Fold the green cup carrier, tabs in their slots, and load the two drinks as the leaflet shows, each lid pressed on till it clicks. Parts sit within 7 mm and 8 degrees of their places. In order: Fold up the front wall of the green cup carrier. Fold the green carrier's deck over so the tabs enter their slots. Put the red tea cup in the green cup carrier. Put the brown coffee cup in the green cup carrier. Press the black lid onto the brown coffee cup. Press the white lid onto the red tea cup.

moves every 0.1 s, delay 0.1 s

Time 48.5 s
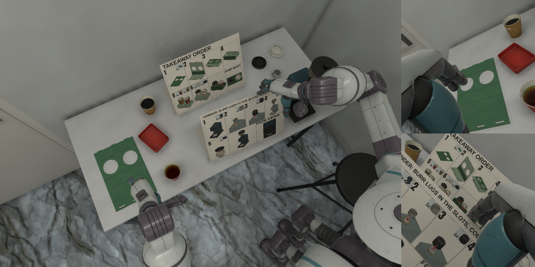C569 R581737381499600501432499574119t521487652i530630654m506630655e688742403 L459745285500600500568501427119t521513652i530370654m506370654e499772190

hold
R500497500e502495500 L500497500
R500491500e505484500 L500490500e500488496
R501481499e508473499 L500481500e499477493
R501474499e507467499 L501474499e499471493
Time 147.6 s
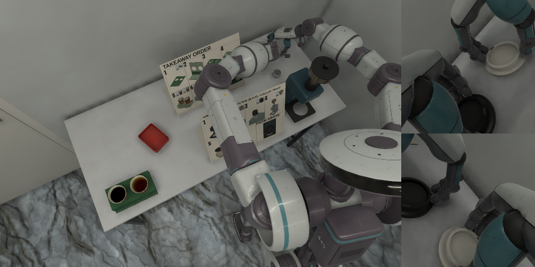C569 R618807506500600500416500555064t522516653i530601655m506601655e699727401 L591806484500600500505500400064t522483653i530400655m506397655e515708383

R500497501t500509499 L500497500i500505500m500506499
R500490501m500493499 L500489500t500491499
R500479500e505487501 L500478500e497484500
R500468499e508481501 L500467500e496477499
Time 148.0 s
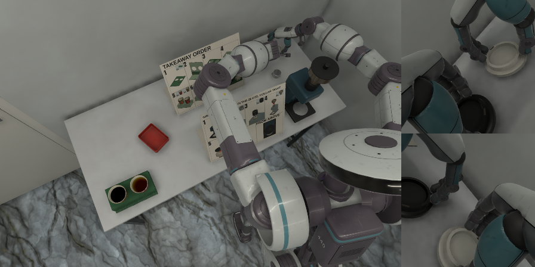C569 R617804506500600500416500555063t522516653i530600655m505601655e700725401 L591802484500600500505500400063t521483653i530401655m505398655e514705383

R501458500e509478501 L500457500e495473498
R500452500e508477501 L500450500e493471497
R500447499e509474500 L498447498e491469495
R500446496e511472499 L494445496e488468492
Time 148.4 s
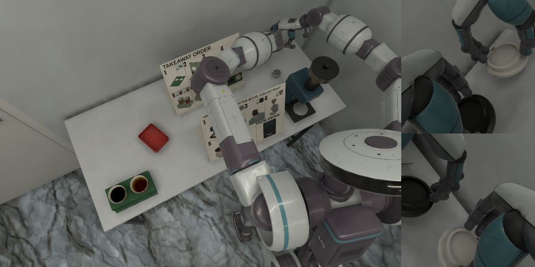C569 R617788506500600500416500555063t522516653i530600655m505601655e702718402 L591786484500600501505501400063t521483653i530401655m505398655e513697382

R501446491499502500500e515472496 L487447490e481469488
R501447485499504500500e518472494 L480451483499501500500e472470484
R502448481500506500500e523472490 L472457477499502500500e466473478
R502450475500506500500e525472488 L468463472e460476475
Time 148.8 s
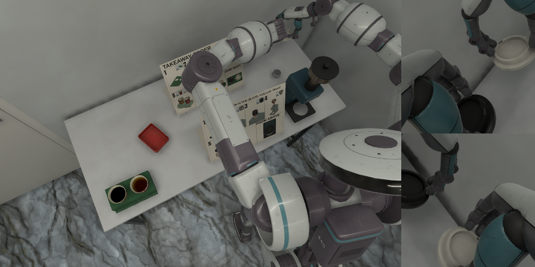C569 R618763501500600500419500559063t522516653i530600655m505601655e711704399 L584763478500600500504500400063t521483653i530401655m505398655e501681375

R503453472499507500500e525473487 L464468470499502500500e457479473
R503454470499508500500e524474486 L463470469499502500500e458481469
R503453470499508500500e522475486 L463469470499502500500e460481468
R503453469499508500500e520476486 L463470469499502500500e461484466
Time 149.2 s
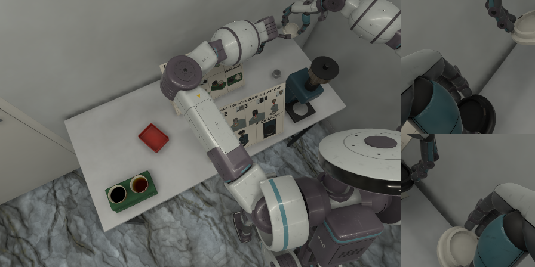C569 R619744489500600501426500567063t522516653i530600655m505601655e721693394 L570750465500600501501501400063t521483653i530401655m505398655e484673363

R503454470499508500500e517477486 L462470469499502500500e463485464
R503454470499508500500e515477487 L462470469499502500500
R502454470499508500500e514478488 L463470469499502500500
R503453470499508500500e511477487 L463470469499502500500
